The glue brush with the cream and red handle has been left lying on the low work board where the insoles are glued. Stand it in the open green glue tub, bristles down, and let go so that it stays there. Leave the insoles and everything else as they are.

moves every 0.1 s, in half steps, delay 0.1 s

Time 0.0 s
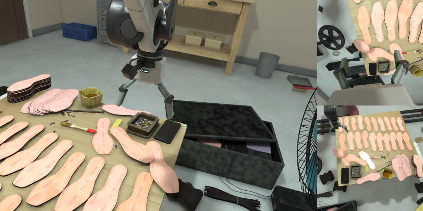C530 R500584391500600500404500528126e472458289

hold
B500503499
B500510498
B500520496
B500530494
B500540491
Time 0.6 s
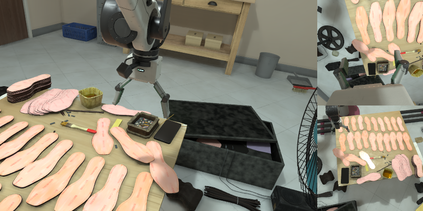C530 R496584392500600500404500529126e469458290

B499548489
B499556488
B499561487
B497566486
B496568485
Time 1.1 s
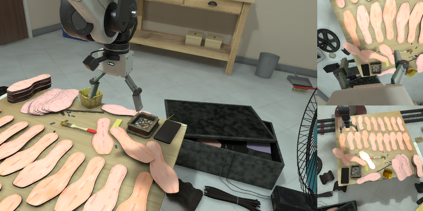C530 R476584398500600500406500533126e446458297

B497570485
B496570485
B494568485
B494565485
B494560486
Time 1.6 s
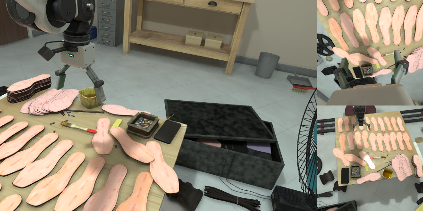C530 R450584405500600500408500538126e414458306

B494554488
B494547490
B495539492
B496530494
B497520496
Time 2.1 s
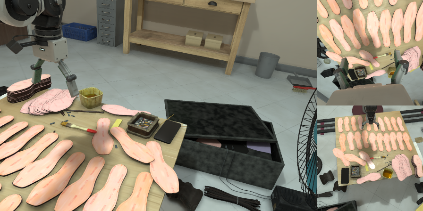C530 R431584410500600500409500542126e390458312

B498510497
hold
hold
hold
hold
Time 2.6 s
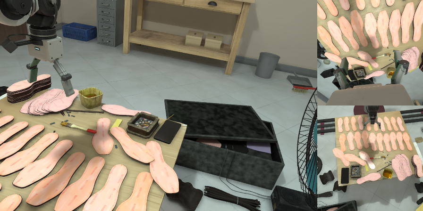C530 R429584410500600500409500542126e386458313

hold
R500502500
R500512500e500512500
R500528500e500528500
R500538500e500540500
R500536500e500538498
hold
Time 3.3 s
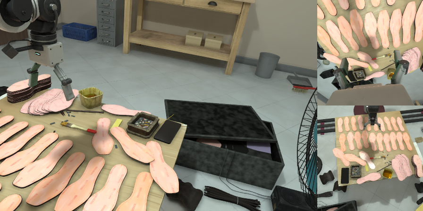C530 R429589410500600500409500542126e386461314

hold
hold
R500502500
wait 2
R501502504500498500500
R505510522498488500500
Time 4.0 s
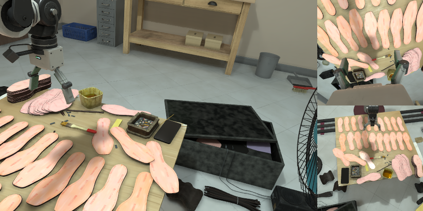C530 R429591410500600500409500542126e386464313

R510520542498478500500
R515528553496466499500
R517532554497458497460
R516532551495452497460
R516532551495450497460
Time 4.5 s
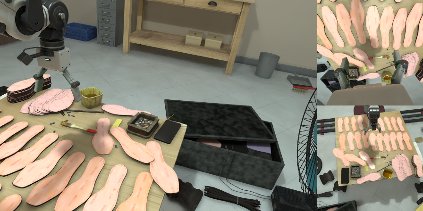C530 R431595418501600498403501524119e388469320

R516532551495450497460
R516532551495450497460
R516534550495450497460
R514534549496450499471
R515536547496450499500
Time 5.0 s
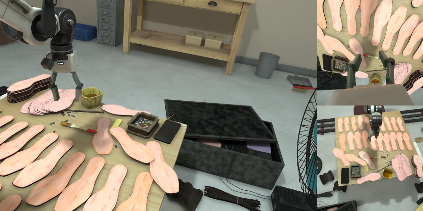C530 R434601428504600495401504489049e391477331

R513538547496448499500
R513538547495448497500
R511540544495450497500
R512540542495450497500
R512542542497450497500
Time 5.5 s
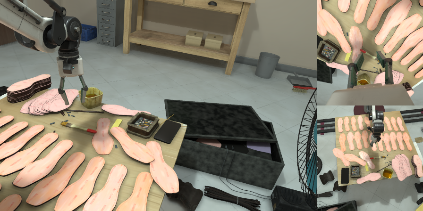C530 R437609438507599493411504455042e393487339

R514542541497450497500
R513542538497450497500
R513542536495450497500
R512542534495450497500
R510542534495450497500
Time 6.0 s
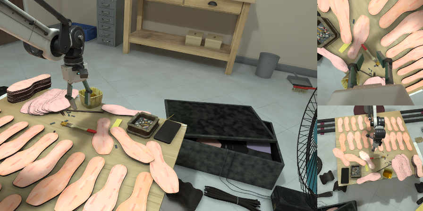C530 R439618446512599493432503427042e394496346

R509544531495450497500
R507544529495450497500
R506548524497450497500
R505554522496458499500
R505562520498466500500
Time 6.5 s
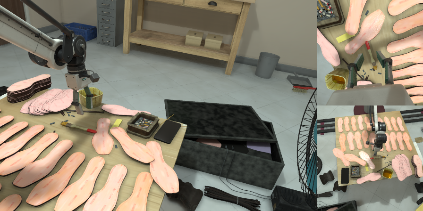C530 R441627451516599494461501408042e395504352

R504562517498478500500
R503554511
R500538506
hold
hold
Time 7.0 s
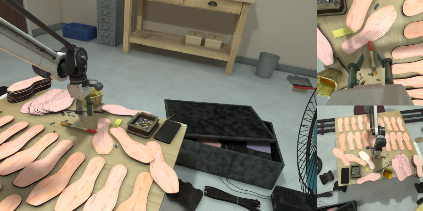C530 R442637454517599495473500404042e396512356

R500502500
hold
hold
R500524498500502500500
R499546498
R499562498500504500500
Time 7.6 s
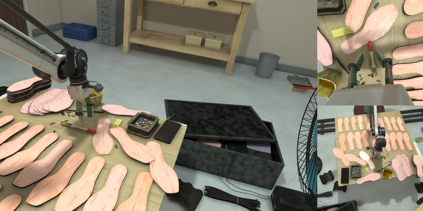C530 R442639454517599495472500404042e396513357

R496560499
R498550500
R498540500
R500528498
R500518500
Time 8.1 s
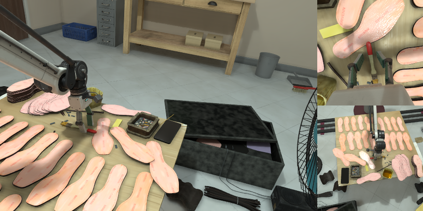C530 R441650454517599495471500404042e397521360

R500510500
hold
hold
R500500500500500500460
R500500500500500500460
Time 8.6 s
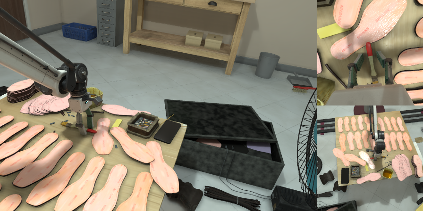C530 R441652454516599495471500404042e397522360

R500500500500500500460
R500500500500500500467
hold
hold
hold
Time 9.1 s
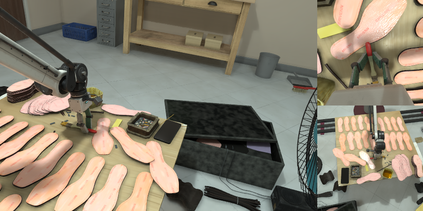C530 R441652454516599495471500404015e397522360

hold
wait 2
R501480504
R499458510500496498500
R501436521502488490500
R501426529504478484500
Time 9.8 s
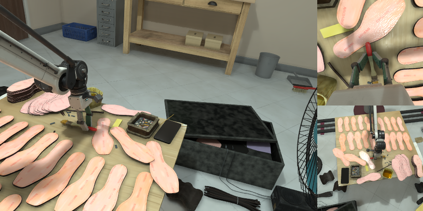C530 R441648455517598495472500404015e397521360

R502426540505470479500
R502426548506466475500
R502430556507462471500
R501432562507462471500
R502434566507460471500
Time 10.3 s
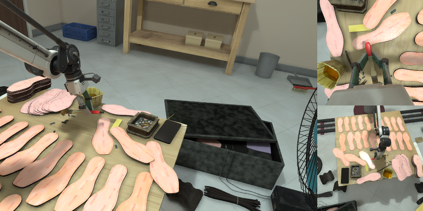C530 R442633463532595504493506400015e392513358

R500436572509460471500
R501440577509460471500
R504442582509460471500
R503446585509460471500
R500450589509460471500
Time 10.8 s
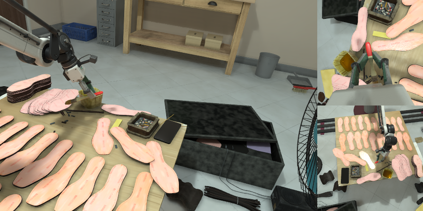C530 R442621478546586519522510403015e387511358

R500456591509462471500
R499460593509462471500
R499464593509460471500
R497470592509460471500
R497478592509460471500
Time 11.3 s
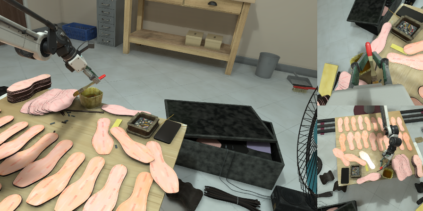C530 R442612497554575537549508413015e384515361

R498486588509462471500
R499494586508464475500
R500500582507470479500
R499506570506478485500
R500510556504486491500
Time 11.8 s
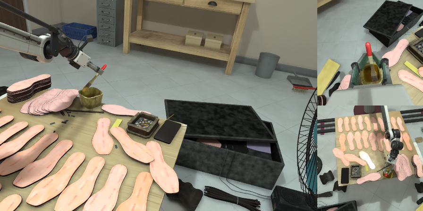C530 R442610514555563554569501428015e384524364

R501510535
R501508521
hold
hold
hold
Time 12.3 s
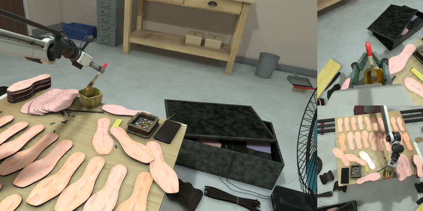C530 R442611520555561557572500431015e384533367

R500526500
R500552500
R500570500
R500572500
R500564500
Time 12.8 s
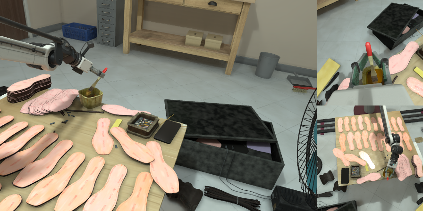C530 R442619520555561557572500431015e384537368

R500558500
R500548500
R500540500
R500528500
R500518500
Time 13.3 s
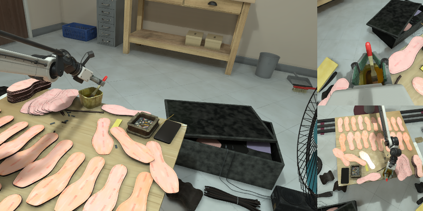C530 R442629520555561557572500431015e384545369

hold
hold
hold
hold
hold
